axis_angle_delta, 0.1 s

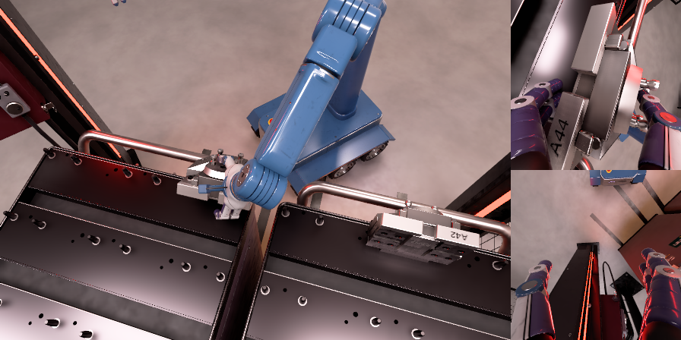R 660 -225 189, 0 0 -100, 0 100 0, 126, tips 0 -75 146, 12 74 147, -12 74 147. L 656 447 66, 20 -51 -84, -45 -81 38, 107, tips 0 69 146, 12 -56 147, -12 -54 147. Camera 711 801 815, -17 -42 -89, -87 48 -6

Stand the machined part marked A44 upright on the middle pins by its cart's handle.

right position: 0.0 0.0 0.0
left position: 0.0 0.0 0.0; gripper: 10.3; thumb: 0.0 0.0 0.0; index: 0.0 0.4 0.0; middle: 0.0 0.5 0.0
